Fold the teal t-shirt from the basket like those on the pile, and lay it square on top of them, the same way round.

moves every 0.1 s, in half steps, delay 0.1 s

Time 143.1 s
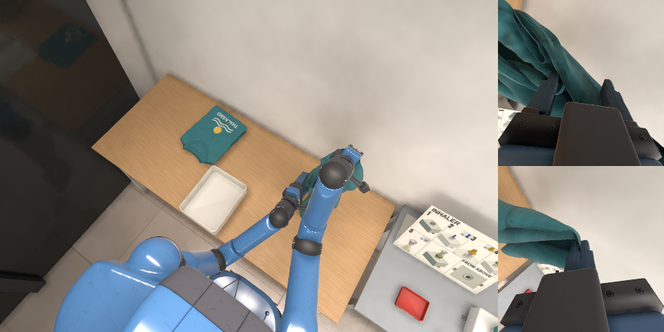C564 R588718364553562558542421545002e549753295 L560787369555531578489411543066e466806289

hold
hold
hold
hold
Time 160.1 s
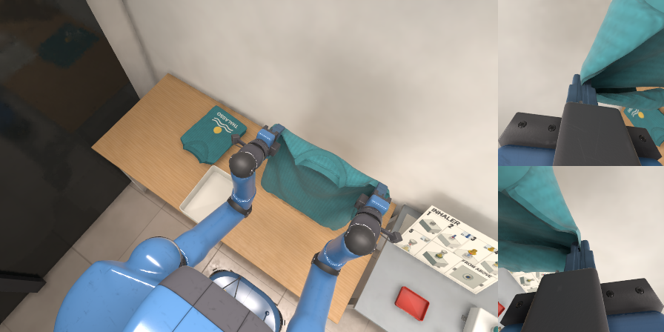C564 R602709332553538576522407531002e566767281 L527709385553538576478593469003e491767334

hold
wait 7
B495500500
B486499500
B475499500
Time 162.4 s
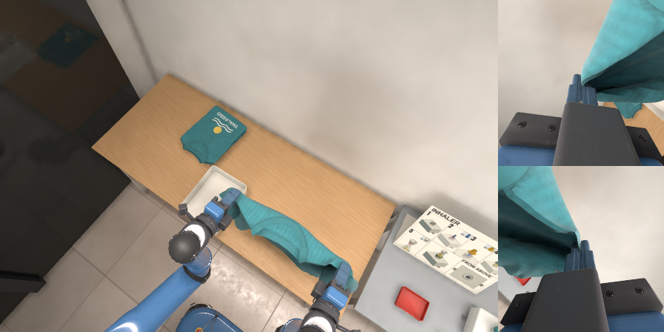C564 R564709272554537576522407531002e529767222 L489709325554537576479593469003e453767276

B466499500
B476499500
B487499500
hold
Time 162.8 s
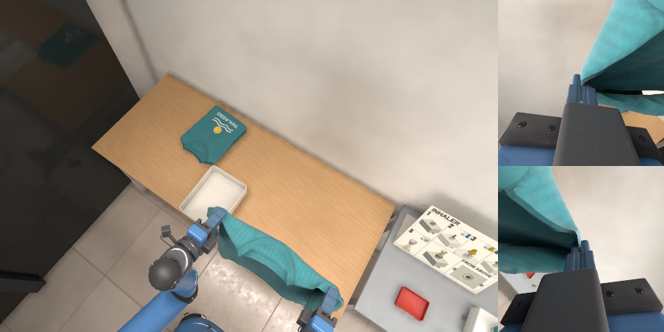C564 R555709259554537576521407530002e520767209 L480709312554537576479593470003e445767262

hold
hold
hold
hold
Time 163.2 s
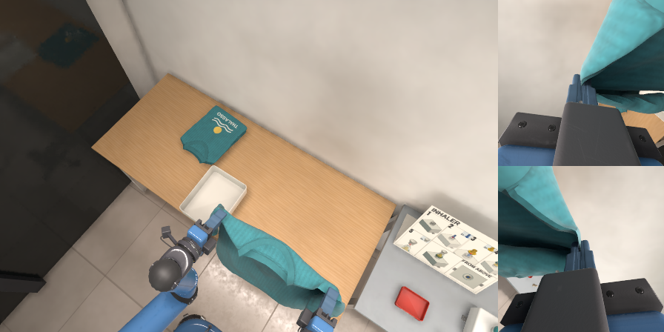C564 R556710259554538575522407531002e520767208 L481709312554538575478593469003e444767261

hold
hold
hold
hold
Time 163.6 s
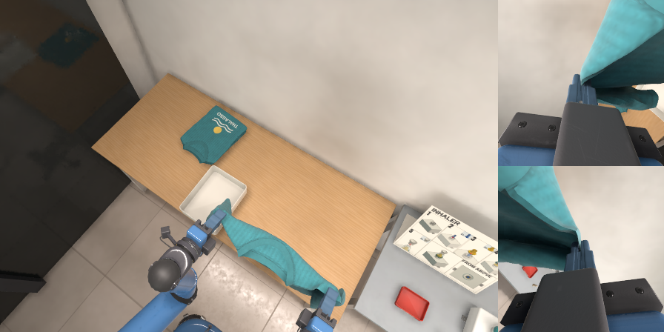C564 R555709258554538576522407531002e520767208 L481709312554537576478593469003e444767261

hold
hold
hold
hold
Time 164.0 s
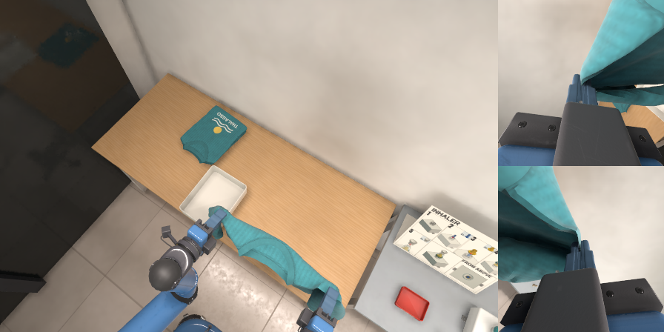C564 R555709259554538575522407531002e520767208 L481709312554538575478593469003e444767261

hold
hold
hold
hold
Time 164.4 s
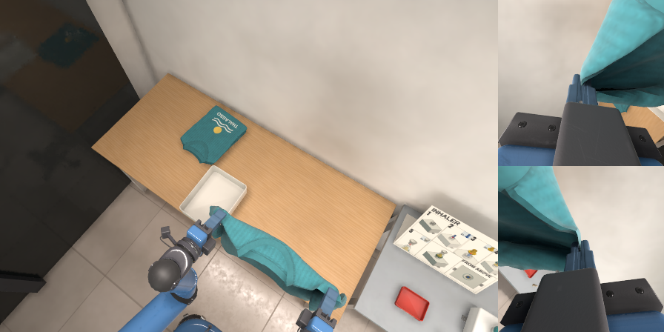C564 R555709259554538576522407531002e520767208 L481709312554538576478593469003e444767261

hold
hold
hold
hold
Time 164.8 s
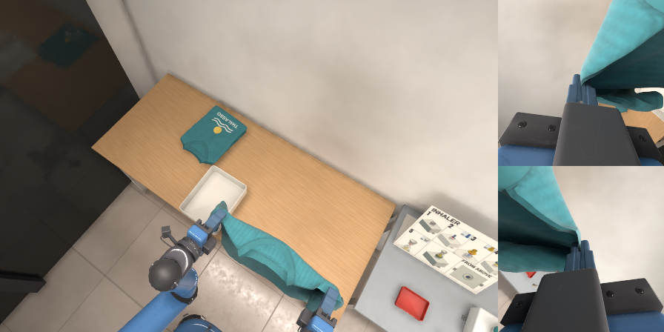C564 R555709259554538576522407531002e520767208 L481709312554538575478593469003e444767261

hold
hold
hold
hold
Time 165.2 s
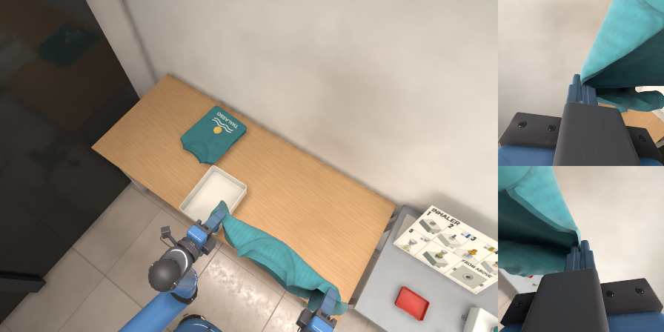C564 R555709259554538576522407531002e520767208 L481709312554538576478593469003e444767261

hold
hold
hold
hold
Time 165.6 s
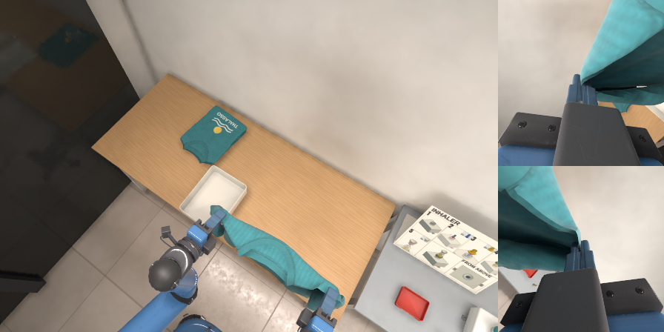C564 R555709259554538576522407531002e520767208 L481709312554538575478593469003e444767261

hold
hold
hold
hold
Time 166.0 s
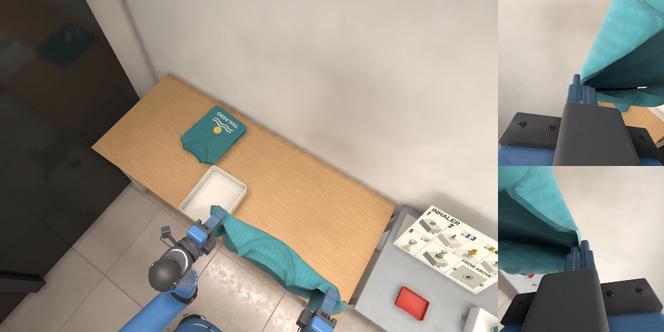C564 R555709259554538576522407531002e520767208 L481709312554538576478593469003e444767261

hold
hold
hold
hold
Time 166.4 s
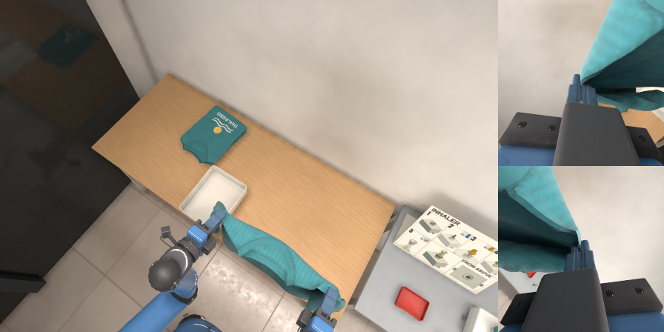C564 R555709259554538576522407531002e520767208 L481709312554538576478593469003e444767261

hold
hold
hold
hold
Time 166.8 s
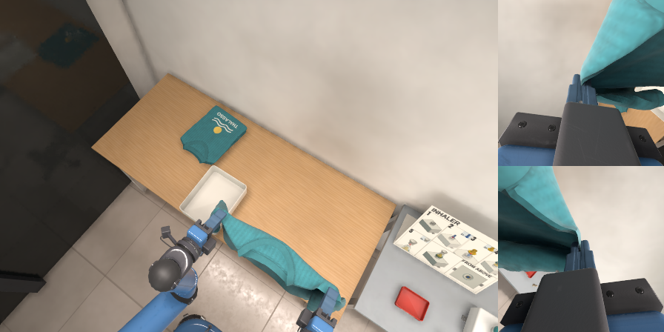C564 R555709259554538576522407531002e520767208 L481709312554538575478593469003e444767261

hold
hold
hold
hold
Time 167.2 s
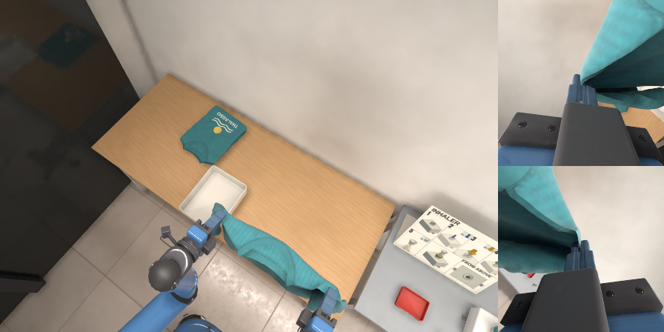C564 R555709259554538576522407531002e520767208 L481709312554538576478593469003e444767261

hold
hold
hold
R497516492 L495518493
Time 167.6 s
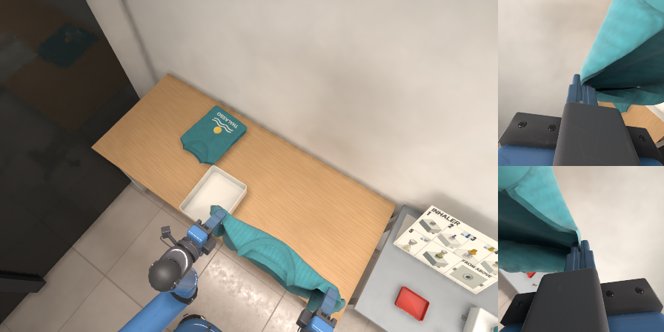C564 R555709259554538576522407531002e520767208 L481709312554538575478593469003e444767261

R494538485498500501500 L491540487498500501500
R491562477497500502500 L488562479495500503500
R488578472495500503500 L485576474495500503500
R489586474495500503500 L483584475496500505500
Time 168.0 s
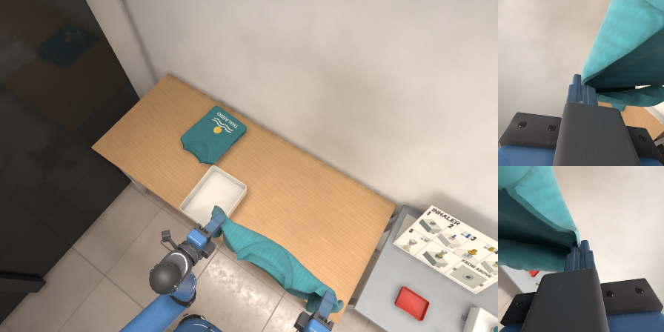C564 R554717256553539575523408532002e518773204 L479717310553539575478592468003e441773258

R490586475493500505500 L484584480495500506500
R491586480490500507500 L486584483490500507500
R491588484488500508500 L489588484487500509500
R493592486484500511500 L490592485484500511500
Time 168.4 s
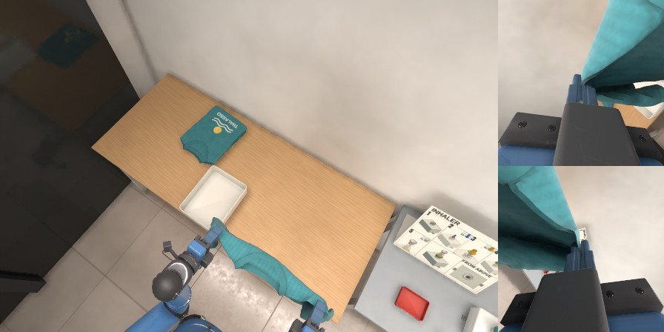C564 R552737251552545573526411537002e512788192 L476736305552545573474589463003e433787248

R493596486480500514500 L490594485480500514500
R490594485480500514500 L488592486480500514500
R489594484479500515500 L489592488480500514500
R490594485479500515500 L492592488479500515500
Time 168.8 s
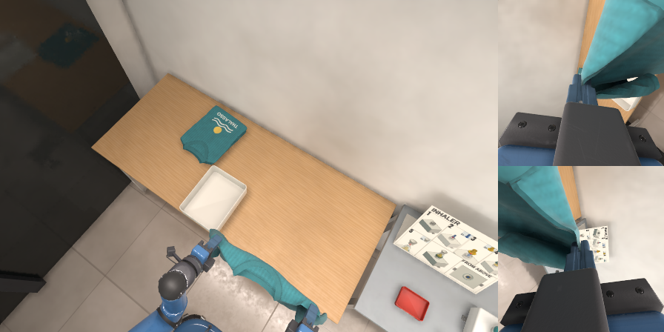C564 R550757248547559566534419548002e507796182 L474757302547559566466581452003e426796240

R494590487480500514500 L494590487480500514500
R494572492484500511500 L496572491484500511500
R495552496488500508500 L498550494488500508500
R497526499 L498526497493500505500
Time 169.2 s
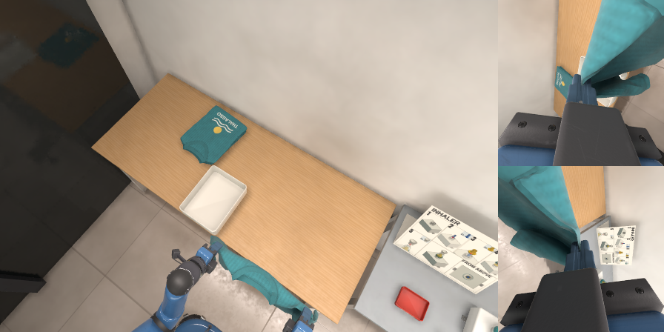C564 R548777245540572557542431559002e503801174 L472776300540572556458569441003e421801233

R499508498498500501500
hold
R499498498
hold
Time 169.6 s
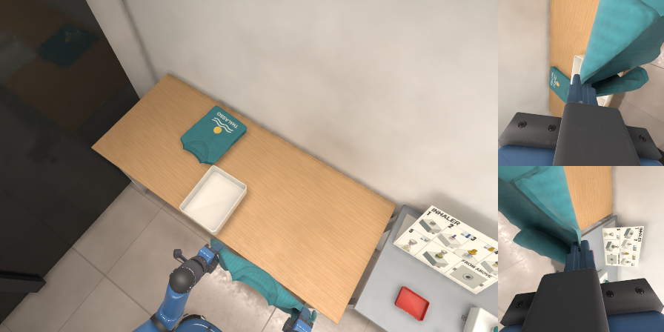C564 R548780245539574555543433560002e502802173 L472779299539575554457567439003e420801233

hold
hold
R500500500 L500500500
R500506500e501506502 L500506500e500508500
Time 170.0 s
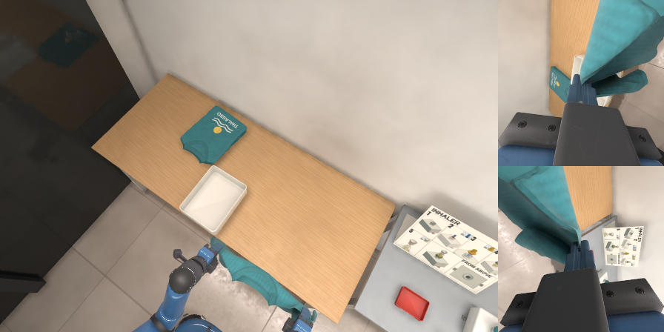C564 R548780245539574555543433560002e502802173 L472779299539574554457567439003e420801233

R499516498e501518502 L499518498e500518500
R499528498e501528502 L499528498e501530502
R500536500e501536502 L500536500e501538502
R500544500e499542498 L500544500e499542498
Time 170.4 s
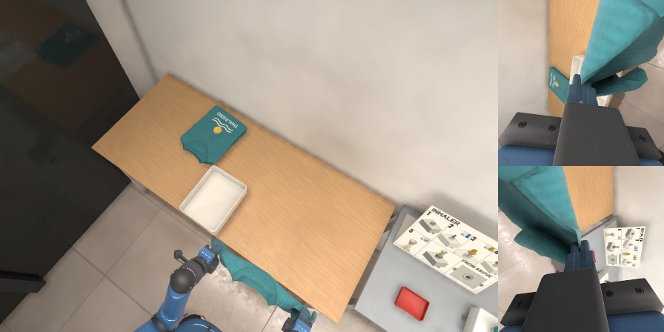C564 R548784245539574555543433560002e502806173 L472783299539574554457567439003e420805232

R500552500e495544493 L500552500e494546492
R500548500e497542495 L500548500e497544495
R499538498e501540502 L499540498e500540500
R499536498e502540503 L499536498e501540502
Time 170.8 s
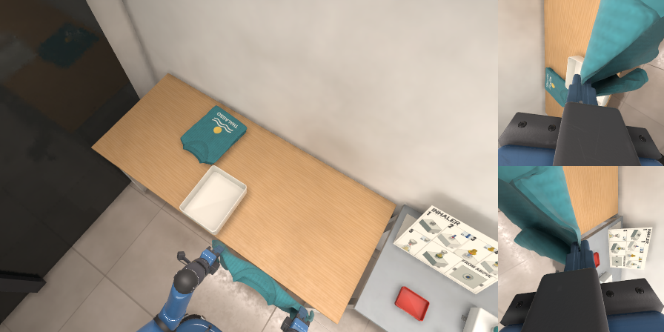C564 R548795245539574555543433560002e501815172 L472794300539574554457567439003e419815231

R500540500e501540502 L499538498e501540502
R500542500e500540500 L500542500e500542500
R500542500e500540500 L500542500e500542500
R499538498e501540502 L500538500e501540502
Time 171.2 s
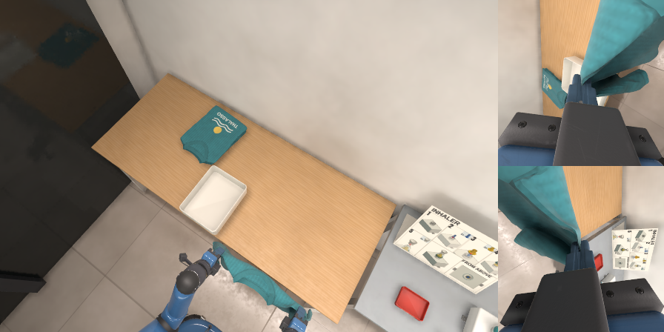C564 R548803245539574555543433560002e501824172 L472802299539574554457567439003e419824231

R499538498e501540502 L499538498e501540502
R499540498e501540502 L499540498e500540500
R500540500e501540502 L499542498e500542500
R500540500e501540502 L500540500e500542500
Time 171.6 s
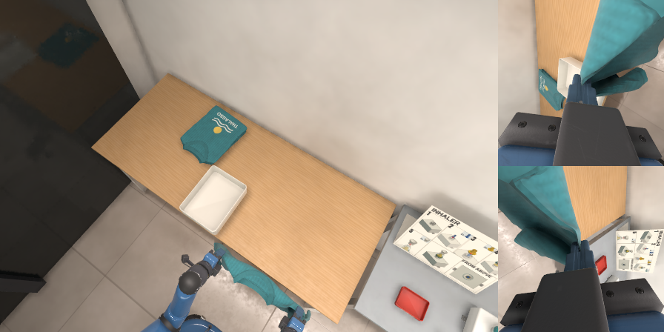C564 R548813245539574555543433560002e501834172 L472812299539574554457567439003e419833231

R500538500e501540502 L500538500e501540502
R499540498e501540502 L500538500e501540502
R499540498e501540502 L499540498e501540502
R499540498e501540502 L499540498e500542500
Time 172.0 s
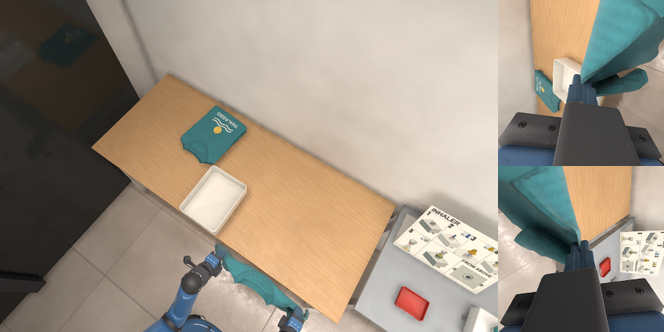C564 R548822245539574555543433560002e501843172 L472821299539574554457567439003e419842231

R500540500e501540502 L500540500e500542500
R500538500e502540503 L500538500e501540502
R500530500e506536508 L500530500e505536507
R500518500e507526510 L499520498e506526508
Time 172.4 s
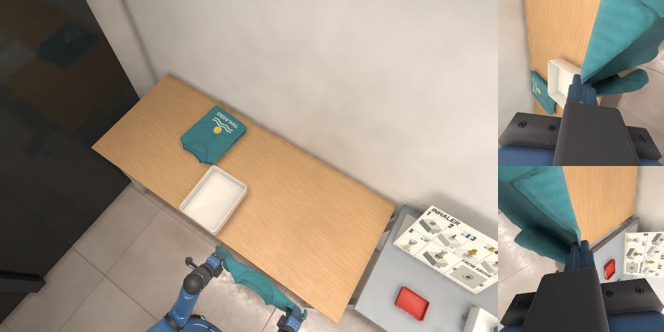C564 R548831245539574555543433560002e501852172 L472830299539574554457567439003e419851232

R501508497
hold
R499502498
hold
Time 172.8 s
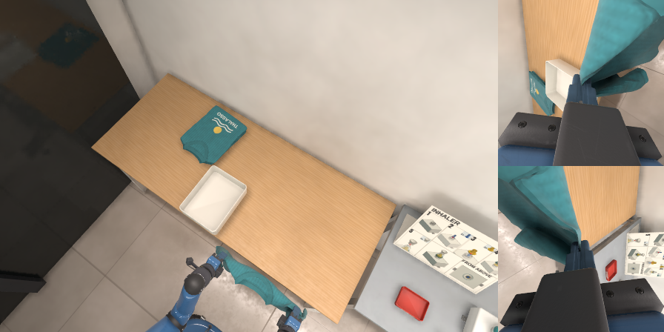C564 R548833245539574555543433560002e502855173 L472833299539574554457567439003e420855233

hold
hold
hold
L500500500 E500507
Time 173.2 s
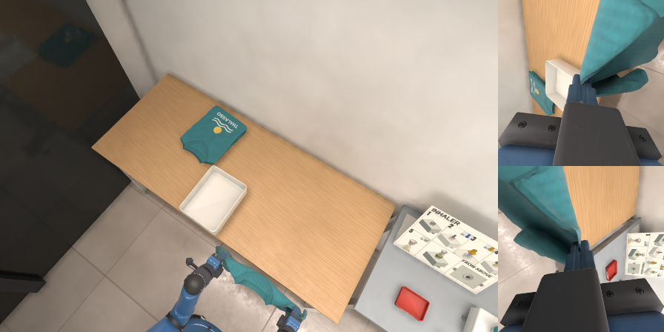C564 R548834245539574555543433560002e502855173 L472833299539574554457567439003e420855232

E500528
E500555
E500573
E500570
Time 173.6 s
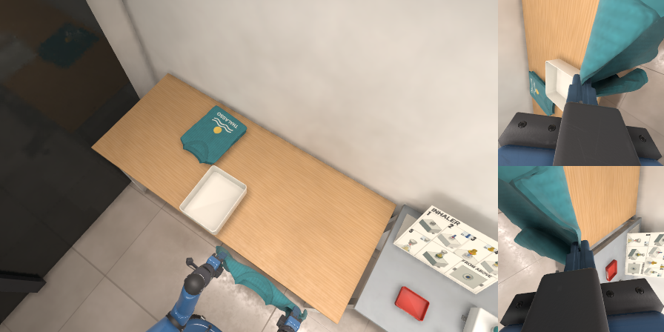C564 R548834245539574555543433560002e502855173 L472833299539574554457567439003e420855232

E500547
hold
hold
hold
